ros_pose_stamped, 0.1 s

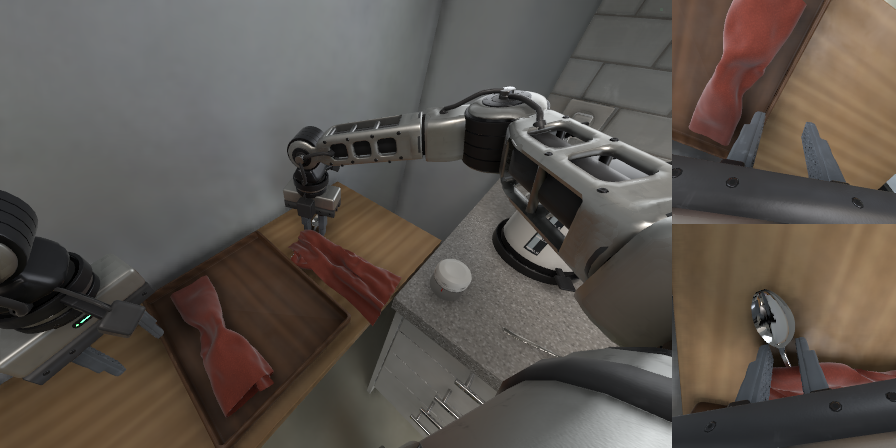R 514 -138 16, 0 0 -100, -65 -76 0, 26. L 320 168 104, 0 0 -100, -62 78 0, 41. Base. Head -22 45. Camera 115 -31 442, 66 -27 -71, -37 -93 0
right_pose: {position: {x: 0.5142, y: -0.1381, z: 0.0155}, orientation: {x: -0.938, y: 0.346, z: 0.000, w: 0.002}}
right_gripper: {position: 0.0262}
left_pose: {position: {x: 0.3202, y: 0.1678, z: 0.1040}, orientation: {x: 0.328, y: -0.945, z: -0.001, w: 0.001}}
left_gripper: {position: 0.0410}
base: {forward: 0.0000, left: 0.0000, turn_left: 0.000}
head: {pan: -0.384, tilt: 0.785}

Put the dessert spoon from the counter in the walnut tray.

right_pose: {position: {x: 0.5142, y: -0.1376, z: 0.0157}, orientation: {x: -0.938, y: 0.346, z: 0.000, w: 0.003}}
right_gripper: {position: 0.0212}
left_pose: {position: {x: 0.3205, y: 0.1677, z: 0.1040}, orientation: {x: 0.329, y: -0.944, z: -0.002, w: 0.002}}
left_gripper: {position: 0.0510}
base: {forward: 0.0001, left: 0.0000, turn_left: 0.000}
head: {pan: -0.383, tilt: 0.785}
